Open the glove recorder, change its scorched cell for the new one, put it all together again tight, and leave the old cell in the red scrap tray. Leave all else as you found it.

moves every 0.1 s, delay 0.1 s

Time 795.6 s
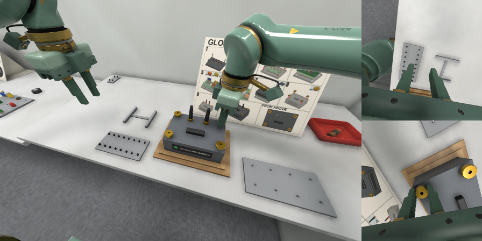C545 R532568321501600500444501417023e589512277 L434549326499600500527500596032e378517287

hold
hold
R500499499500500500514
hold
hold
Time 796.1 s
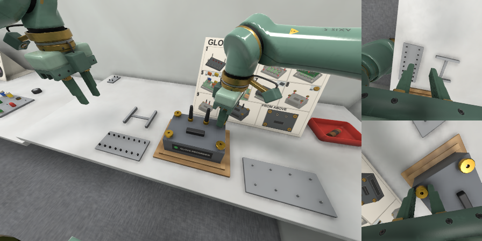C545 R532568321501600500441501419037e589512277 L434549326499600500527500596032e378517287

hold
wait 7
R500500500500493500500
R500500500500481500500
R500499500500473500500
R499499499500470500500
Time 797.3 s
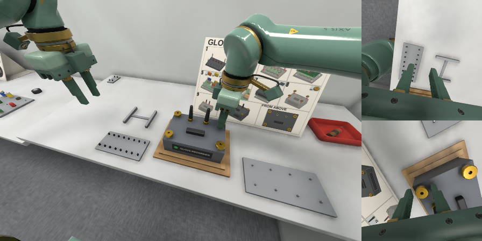C545 R532568321501600500463501407037e589511277 L434549326499600500527500596032e378517287

R499499499500470500500
R500499499501470500500
R500499500501470500500
R500499500500470500500
R500500500500470500500
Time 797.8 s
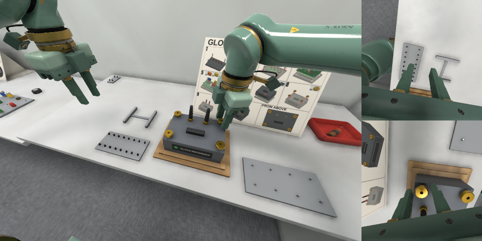C545 R532568321500600501521501402037e589510276 L434549326499600500527500596032e378517287

R500500500500470500500
R500499499500470500500
R500499499500470500500
R500499500500470500500
R500499500500470500500
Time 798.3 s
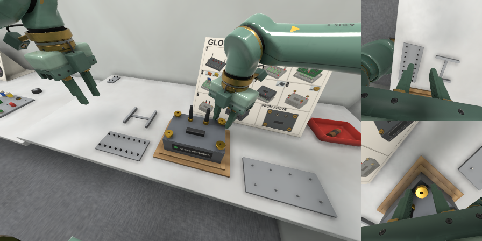C545 R532568321499600501571501430037e588509276 L434549326499600500527500596032e378517287

R500499499501470500500
R500499499501470500500
R500499500500470500500
R499500500500470500500
R499500499500470500500
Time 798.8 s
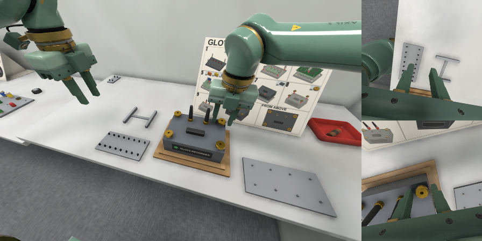C545 R532568321499600501598501481037e588508275 L434549326499600500527500596032e378517287

R500499499500470500500
R500499499500471500500
R500500499500471500500
R501500499501470500500
R501499500501470500500
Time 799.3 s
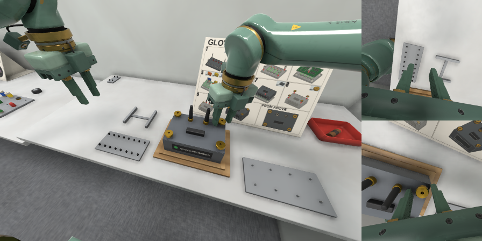C545 R532568321499600500593501537037e588507275 L434549326500600500527500596032e378517287

R500499500500470500500
R499499499500470500500
R500499499500470500500
R500499499500477500500
R500499499500489500500
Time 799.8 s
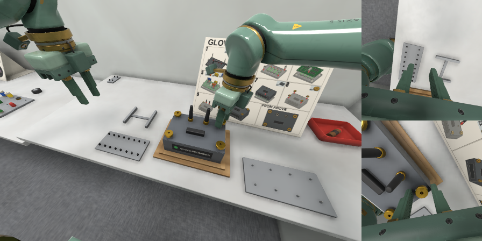C545 R532568321499600500563501578037e588507275 L434549326499600500527500596032e378517287

hold
R500500500
hold
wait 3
R500499499500500500496
hold
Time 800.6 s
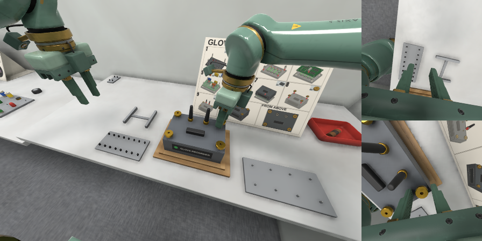C545 R532568321499600500558501581035e588507275 L434549326499600500527500596032e378517287

R500499499500500500496
R500499500500500500496
R500499500500500500496
R500500499500500500496
R500500499500500500496
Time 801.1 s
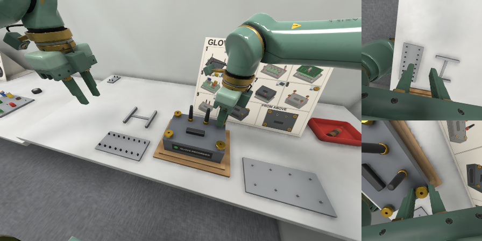C545 R532568321499600500558501581025e588506275 L434549326499600500527500596032e378517287

R500499499500500500496
R500499499500500500496
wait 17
R500499499500509500500
R500499500500525500500
R500499500500536500500
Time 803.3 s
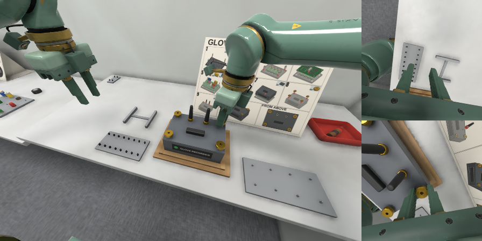C545 R532568321499600500563501578023e588507275 L434549326499600500527500596032e378517287

R500499499500539500500
R500499499500539500500
R500499499500538500500
R500499499500538500500
R500499499500539500500
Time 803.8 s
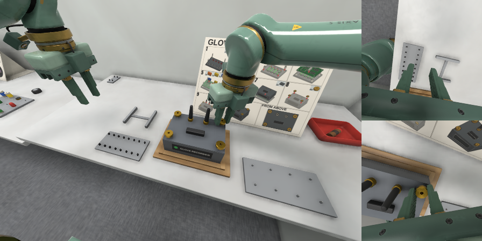C545 R532568321499600501599501517023e589508275 L434549326499600500527500596032e378517287

R500499499500539500500
R500499499500539500500
R500499499500539500500
R500499499500539500500
R500499499500538500500
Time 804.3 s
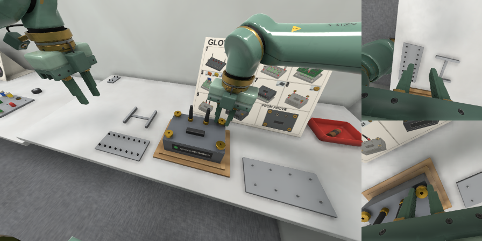C545 R532568321500600501579501439023e589509276 L434549326499600500527500596032e378517287

R500499499500538500500
R500499499500539500500
R499499499500539500500
R499499499500539500500
R500499499500539501500
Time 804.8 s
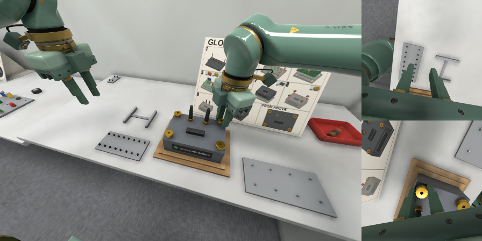C545 R532568321500600501524501403023e589510276 L434549326499600500527500596032e378517287

R500499499500539501500
R500499499500539500500
R500499499500538500500
R500499499500529500500
R500499499500514500500
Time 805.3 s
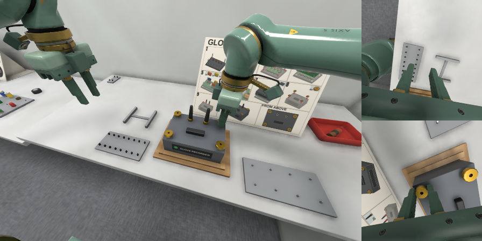C545 R532568321501600501452501412023e589512277 L434549326499600500527500596032e378517287

hold
hold
R500499499500500500515
R500499499500500500513
hold
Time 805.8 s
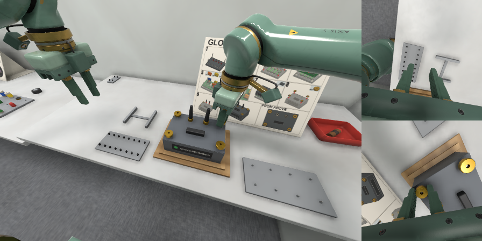C545 R532568321501600501441501419026e589513277 L434549326499600500527500596032e378517287

hold
hold
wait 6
R500500500500493500500
R500500500500481500500
R500499500500473500500
